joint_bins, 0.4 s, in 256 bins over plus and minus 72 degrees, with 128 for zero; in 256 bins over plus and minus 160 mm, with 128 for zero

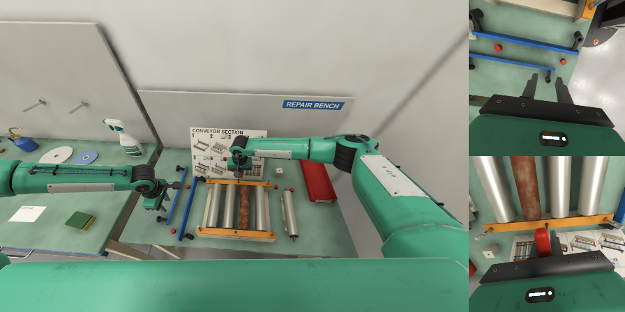R joints 72 18 -99 86 -106 74 70, 574 -26 1011, 0 1 -100, -2 100 1, 15. L joints 88 60 -125 124 66 -60 -24, 413 294 1032, 0 -1 -100, -100 7 -1, 37. Torso joints 886. Base. Camera 134 1 1674, 65 -1 -76, -1 -100 0

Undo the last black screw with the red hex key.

133 126 120 128 133 123 41 0 128 128 128 128 128 128 128 87 129 128 128 128
